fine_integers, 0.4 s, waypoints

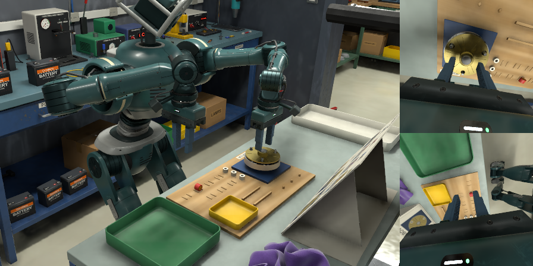R 425 -263 1069, 0 0 -100, -100 0 0, 30. L 485 56 983, 0 -1 -100, -1 -100 1, 48. Base. Camera 1088 -1006 1575, -57 70 -42, 76 65 4
42540,-26268,106920,-22212,22187,-25,2973,48490,5561,98315,31349,-109,-30,4787,0,0,0

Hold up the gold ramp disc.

42541,-26291,106911,-22213,22187,-24,2973,48538,5553,97575,31373,-70,-23,4787,-9,-19,-1
